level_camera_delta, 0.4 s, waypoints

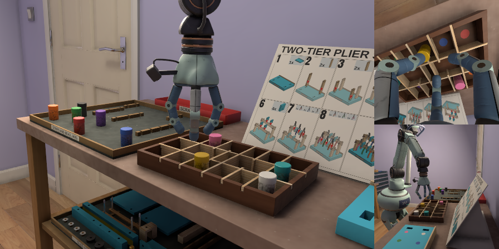R 20 183 644, 1 100 0, 1 0 100, 46, tips 0 -31 147, 27 16 147, -27 16 147. Base. Camera 280, 1 26 97, 100 -4 0

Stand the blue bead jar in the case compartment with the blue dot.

R380502608500500501501t500500500i501500500m500500500
